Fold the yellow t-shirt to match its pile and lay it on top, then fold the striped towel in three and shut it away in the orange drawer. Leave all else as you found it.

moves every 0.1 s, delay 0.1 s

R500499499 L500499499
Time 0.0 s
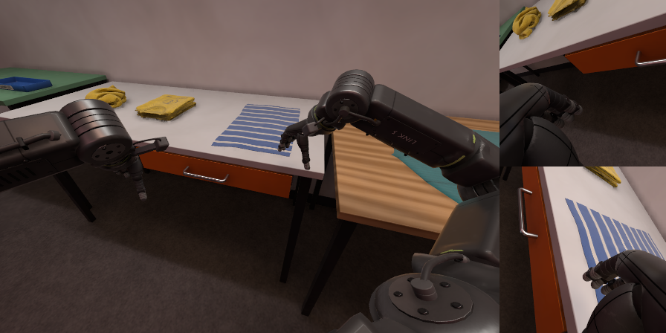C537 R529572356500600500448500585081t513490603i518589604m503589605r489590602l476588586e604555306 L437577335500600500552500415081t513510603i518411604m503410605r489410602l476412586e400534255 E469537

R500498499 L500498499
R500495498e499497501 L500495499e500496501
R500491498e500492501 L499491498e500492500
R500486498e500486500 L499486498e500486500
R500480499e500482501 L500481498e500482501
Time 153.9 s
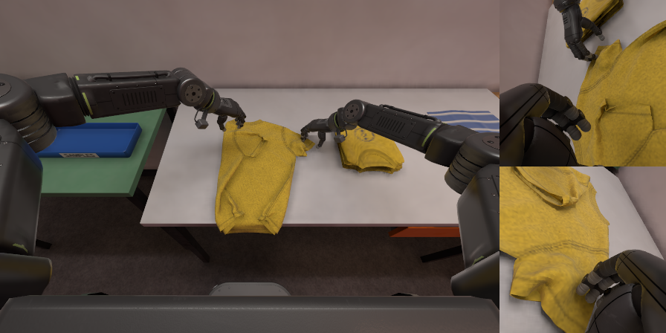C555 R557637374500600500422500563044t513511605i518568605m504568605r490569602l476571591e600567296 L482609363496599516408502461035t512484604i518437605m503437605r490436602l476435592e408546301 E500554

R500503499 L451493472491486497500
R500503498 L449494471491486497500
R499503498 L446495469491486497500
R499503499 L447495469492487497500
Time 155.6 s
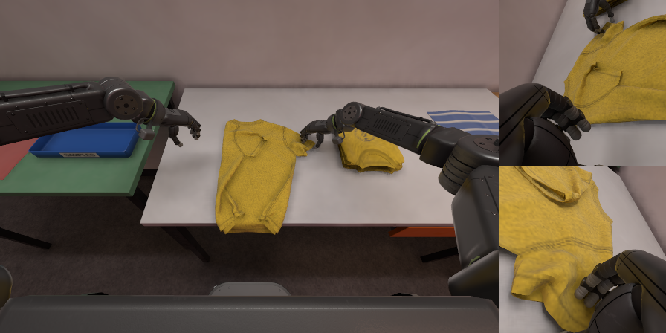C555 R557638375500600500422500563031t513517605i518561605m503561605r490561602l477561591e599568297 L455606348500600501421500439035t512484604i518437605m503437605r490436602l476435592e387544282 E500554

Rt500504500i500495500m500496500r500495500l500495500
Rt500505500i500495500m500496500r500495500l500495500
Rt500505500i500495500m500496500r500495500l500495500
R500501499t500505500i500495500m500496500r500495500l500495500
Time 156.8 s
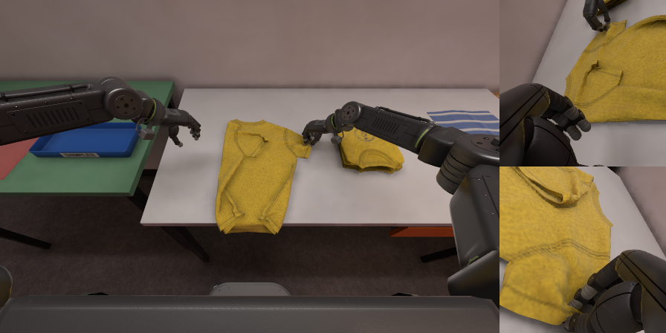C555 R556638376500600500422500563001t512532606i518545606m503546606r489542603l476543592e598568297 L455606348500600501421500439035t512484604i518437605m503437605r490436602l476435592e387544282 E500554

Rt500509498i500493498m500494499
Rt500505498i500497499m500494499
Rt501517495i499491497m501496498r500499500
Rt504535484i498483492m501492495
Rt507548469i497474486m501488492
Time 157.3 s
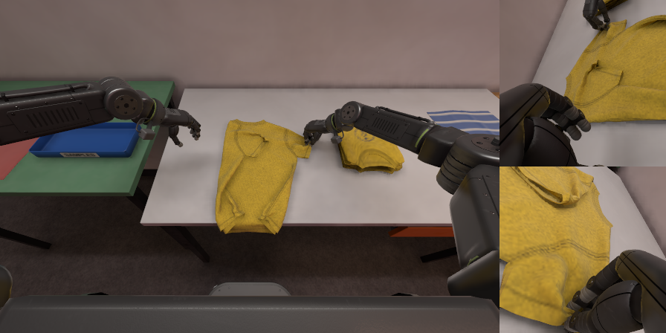C555 R556638376500600500422500563000t512532606i518544606m503544606r489538602l477540592e598568297 L455606348500600501421500439035t512484604i518437605m503437605r490436602l476435592e387544282 E500554

Rt508549465i497472484m501486492
R500501499
hold
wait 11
R497492498502498500500
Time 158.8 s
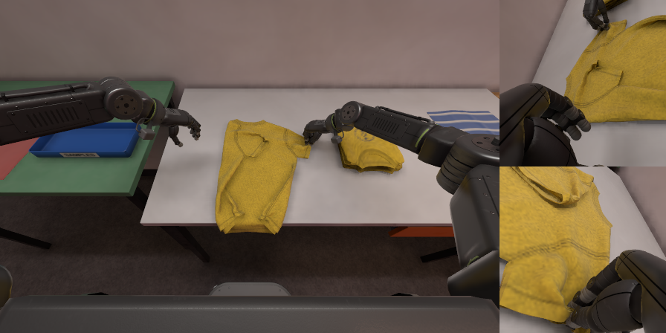C555 R556638376500600500422500563000t512534606i518545606m503545606r489538602l477540592e598568297 L455606348500600501421500439035t512484604i518437605m503437605r490436602l476435592e387544282 E500554

R493482498504496499500
R490474499505495499500
R489471499505495499500
R489473498505495500500e503487500
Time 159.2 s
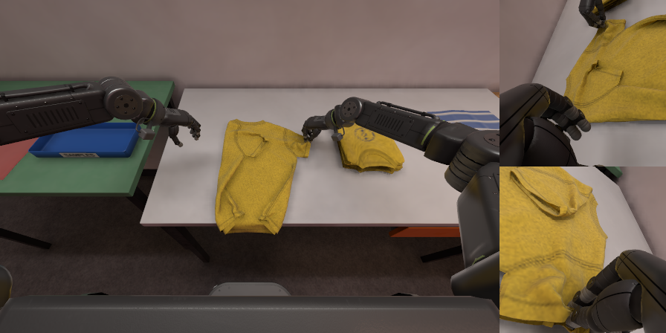C555 R553631375501600505419498559000t513535606i518545606m503545606r489538602l477540592e600564296 L455606348500600501421500439035t512484604i518437605m503437605r490436602l476435592e387544281 E500554

R487475498506494500500e502488501
R486479499506493500500e499490503
R486480499505492499500e498492503
R484480499505492498500
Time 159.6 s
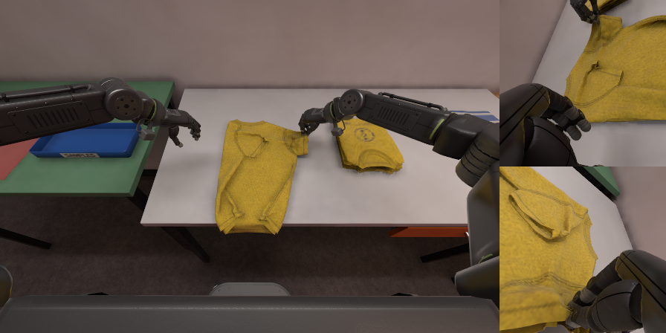C555 R549624376500599512415494552000t513535606i518545606m503545606r489538602l477540592e601560296 L455606348500600501421500439035t512484604i518437605m503437605r490436602l476435592e387544282 E500554

R482479499505492498500
R481480498505492499500
R480481498505492499500
R480483499505492499500
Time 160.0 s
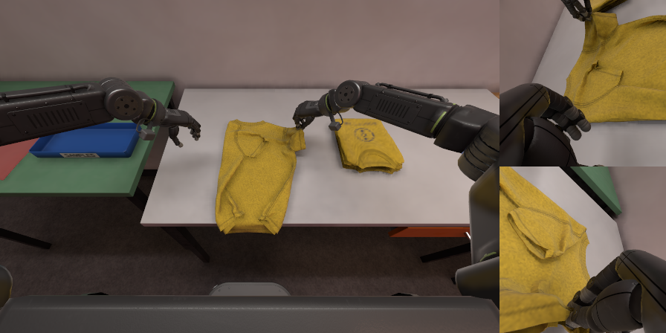C555 R542617376501598518410493543000t513535605i518545606m503545606r489538602l477540592e600558297 L455606348500600501421500439035t512484604i518437605m503437605r490436602l476435592e387544281 E500554

R479485499505492498500
R478486499506492498500
R478488499506492498500
R478491499506492499500
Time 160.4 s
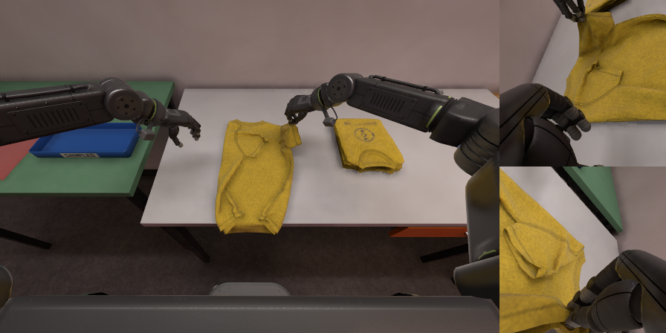C555 R534612376501597525406493533000t513535605i518545606m503544606r489538602l477540592e598556299 L455606348500600501421500439035t512484604i518437605m503437605r490436602l476435592e387544281 E500554

R478494499505492499500
R478498499505492498500
R477500498505492497500e487499508
R476502498505491497500e485499509
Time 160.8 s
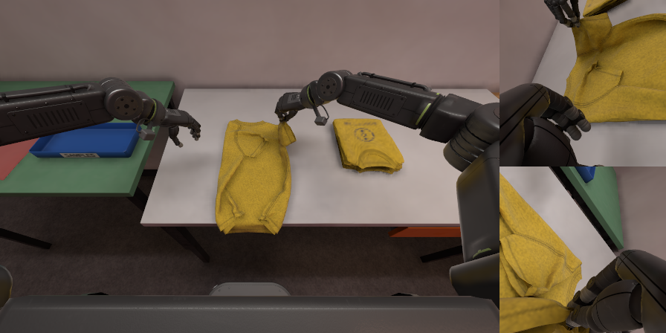C555 R527611376501595531403493523000t513535605i518545606m503544606r489538602l477540592e594556301 L455606348500600501421500439035t512484604i518437605m503437605r490436602l476435592e387544281 E500554

R475504498505491497500
R475506498505491497500
R474507498505491496500
R474508498505491496500
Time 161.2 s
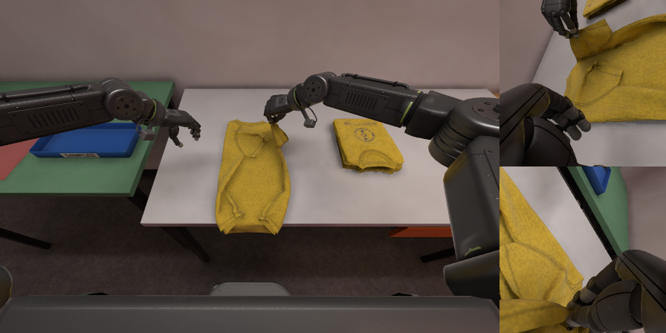C555 R518613376501593537401496512000t513536605i518545606m503544606r489538602l477540592e589557305 L455606348500600501421500439035t512484604i518437605m503437605r490436602l476435592e387544281 E500554

R475508499505491496500
R476509499505491497500
R477509499505491497500
R479511498504493497500
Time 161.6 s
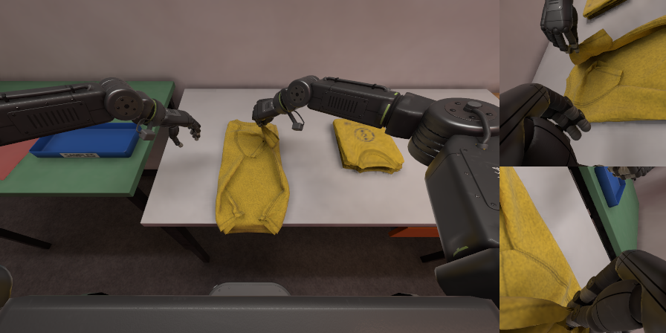C555 R509616376501591542400500500000t513536605i518545606m503544606r489538602l477540592e582559307 L455606348500600501421500439035t512484604i518437605m503437605r490436602l476435592e387544281 E500554

R481512498503495498500
R482514499503496498500
R483516498502496498500e481508505
R484519498502496498500e480510505
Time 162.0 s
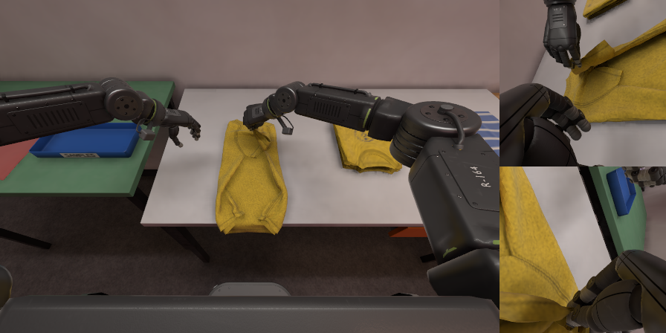C555 R502621376500589545400503494000t513536605i518545606m503544606r489538602l477540592e576562309 L455606348500600501421500439035t512484604i518437605m503437605r490436602l476435592e387544281 E500554

R485520498502497498500e481511504
R485522499503497498500e480515503
R487521499502497499500e481515502
R491515498
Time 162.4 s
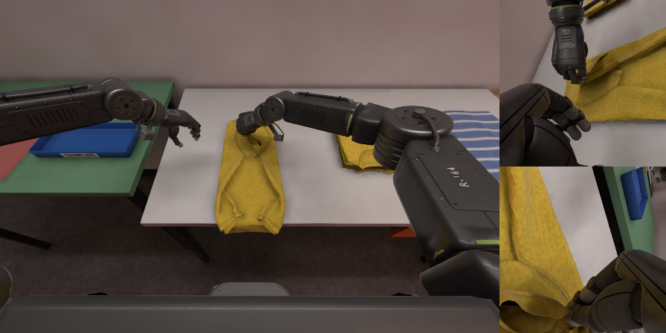C555 R496629376501588547401506491000t513536605i518545606m503544606r489538602l477540592e570566310 L455606348500600501421500439035t512484604i518437605m503437605r490436602l476435592e387544281 E500554

R495507498501499500500
hold
hold
hold
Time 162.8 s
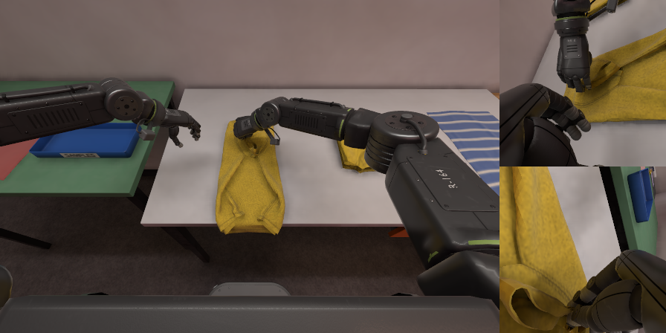C555 R495631376500588548401506490000t513536605i518545606m503544606r489538602l477540592e568567310 L455606348500600501421500439035t512484604i518437605m503437605r490436602l476435592e387544281 E500554

hold
hold
R502498498
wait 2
R502499499
hold
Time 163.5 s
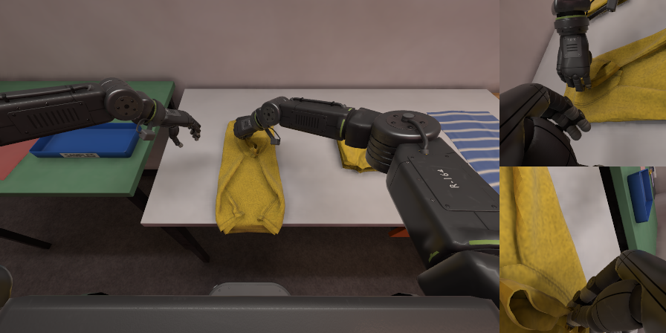C555 R495631376500588548401506490000t513536605i518545606m503544606r489538602l477540592e569567310 L455606348500600501421500439035t512484604i518437605m503437605r490436602l476435592e387544281 E500554

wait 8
Rt508545467
Rt505535478i498479489m501493494r499505501l498505501
Rt502509494i499499498m500507499r499513501l497515502
Rt500483500i500515500m500517500r499524501l499521501
Rt500478500i500516499m499517500r500519500l501520499
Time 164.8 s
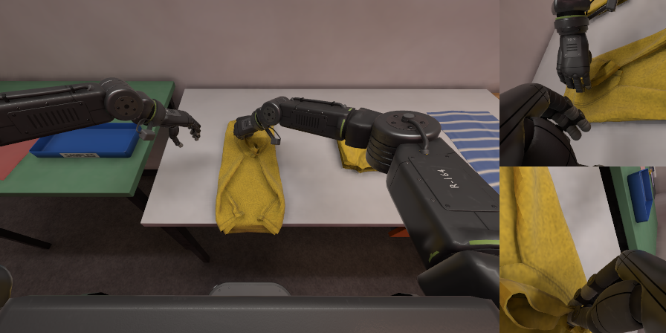C555 R496631376500588548401506490002t513536604i518549606m504551605r488550603l474553593e569567310 L455606348500600501421500439035t512484604i518437605m503437605r490436602l476435592e387545281 E500554

Rt500474500i500518498m500514500r501512499l502512498
Rt500488500i500508499m500505500r501505499l502506499
Rt500497500i500502500
hold
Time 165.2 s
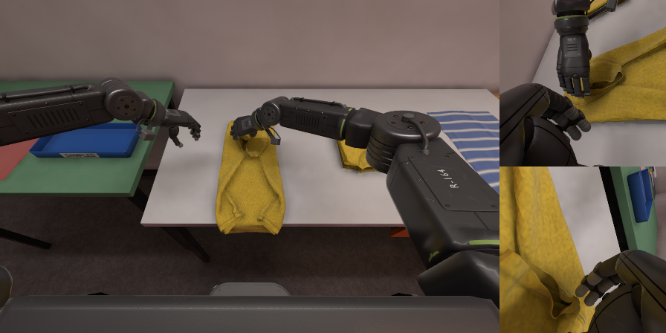C555 R496631376500588548401506490037t513514605i518564605m503564605r489563602l477565592e569567310 L455606348500600501421500439035t512484604i518437605m503437605r490436602l476435592e387545281 E500554

Rt500502500
Ri500499500
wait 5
R499492499499500500500
R497484499498500500500
R497479498498500500500
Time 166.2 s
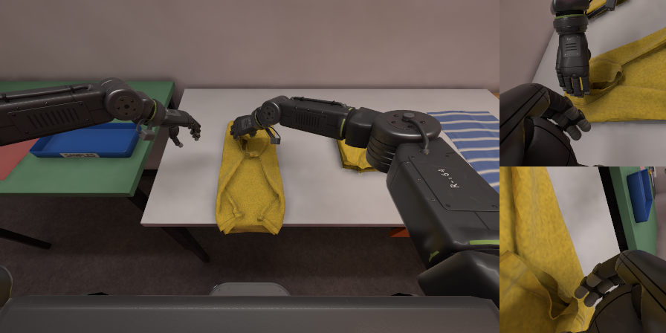C555 R495629376501588547401506490035t513515604i518563605m503563605r489563602l477565592e568566310 L455607348500600501421500439035t512484604i518437605m503437605r490436602l476435592e387544281 E500554

R498479497498500500500
R500481498497500500500
R501483497497500500500
R504485494495501501500 L501500497500503500500
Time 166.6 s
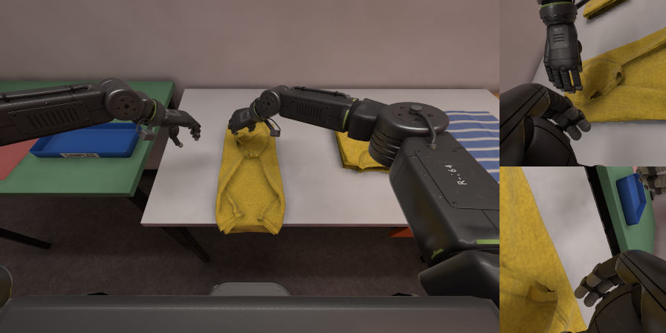C555 R494622376501590544401506489035t513515604i518563605m503563605r489563602l477565592e569563311 L455606348500600501421500439035t512484604i518437605m503437605r490436602l476435592e387545281 E500554

R507485489494503501500 L502500495500506500500
R514486482492505502500 L503501491500509500500
R521487474492505502500e528486494 L504501487500509500500
R527488467492505502500 L505503483500509500500
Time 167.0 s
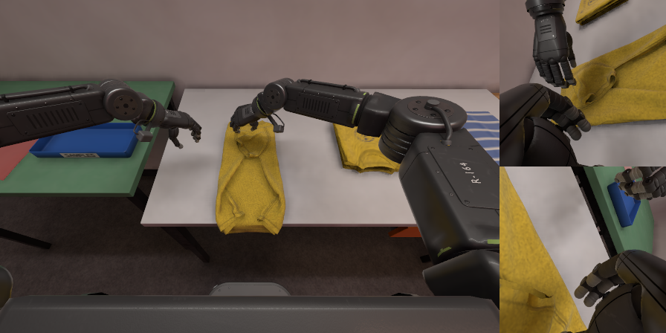C555 R498617370501593537400503494035t513515604i518563605m503563605r489563602l477565592e575559310 L456607345500600501416500446035t512484604i518437605m503437605r490436602l476435592e387545281 E500554

R530489461492505502500 L506503480500509500500e498500497
R532489456491505501500 L508504478500510500500
R533490453491505501500 L508505476499510500500
R531492451491505502500e541489477 L509506475499510500500
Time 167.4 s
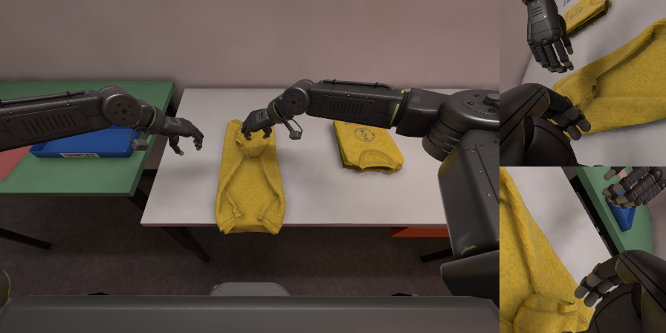C555 R509613356501596528400501500035t513515604i518563605m503563605r489563602l477565592e590553304 L458608338500600501410500456035t512484604i518437605m503437605r490436602l476435592e385546279 E500554

R527493449491505502500e537489476 L510507474500509500500
R520495450491505502500 L511507474500509500500
R513497452491505501500 L512507474500509500500
R507500455491505501500 L514508474499509500500
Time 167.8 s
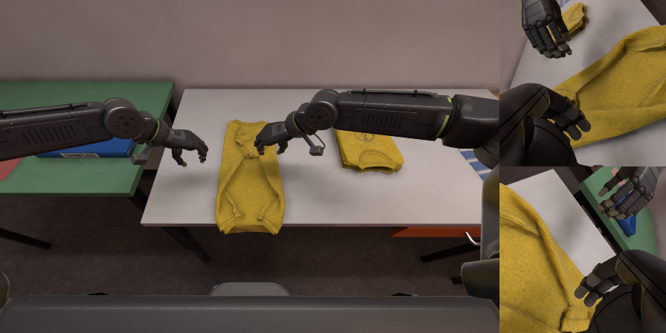C555 R517612339500598518400499506035t513515604i518563605m503563605r489563602l477565592e602550296 L462611330500600501406500466035t512484604i518437605m503437605r490436602l476435592e384547278 E500554

R502504457492505501500 L518510474500508500500
R500510458493504501500 L523513474500507500500
R499515458493504500500e507502494 L528516473500506500500
R498519457493504500500 L532519471500506500500
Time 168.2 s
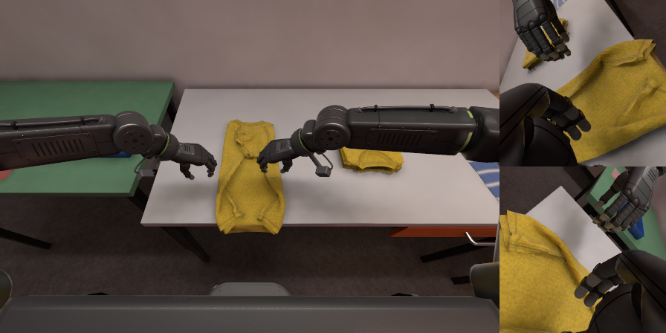C555 R517615324500600510401499512035t513515604i518563605m503563605r489563602l477565592e607551292 L469616321500600501403500475035t512484604i518437605m503437605r490436602l476435592e386548281 E500554

R497521456493504500500 L535521469499506500500
R495524455493504501500 L538523467500506500500e522509527
R495524458494503501500 L538522468500505500500
R496517470496502500500 L527515477500504499500
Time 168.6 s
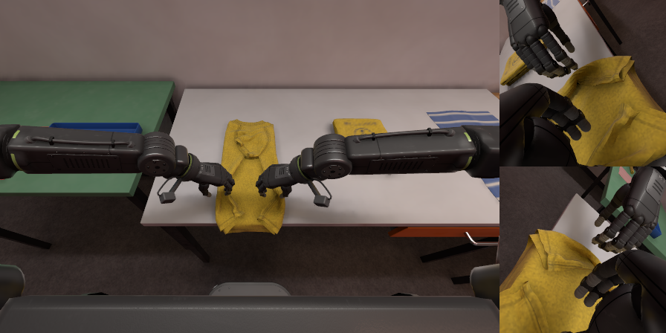C555 R516623309500600502401500517035t513515604i518563605m503563605r489563602l477565592e608555291 L482624310499600501402499482035t512484604i518437605m503437605r490436602l476435592e393552289 E500554

R498508484498501500500
L503501496
hold
R499500499
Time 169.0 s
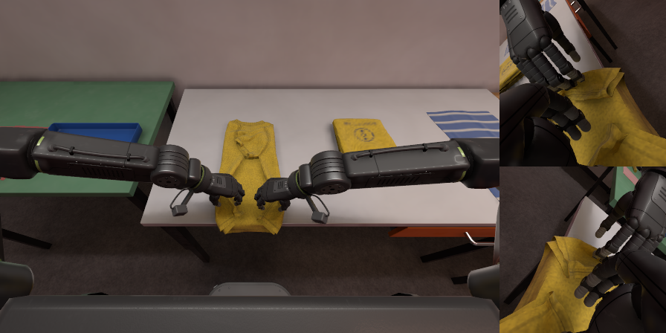C555 R515625305500600500402500518035t513515604i518563605m503563605r489563602l477565592e608558291 L485626307500600500401500484035t512484604i518437605m503437605r490436602l476435592e395553291 E500554

hold
hold
L501500500
L501501500
hold
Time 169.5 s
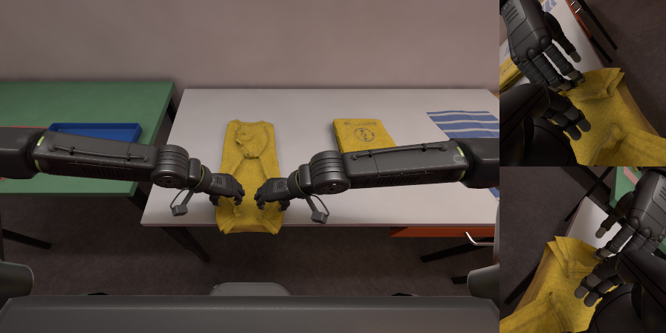C555 R515625305500600500402500518035t513515604i518563605m503563605r489563602l477565592e608558291 L485626308500600500401500484035t512484604i518437605m503437605r490436602l476435592e395554291 E500554

hold
hold
R499507499 L501507499
R498515499 L502515500
R498521498 L502521500
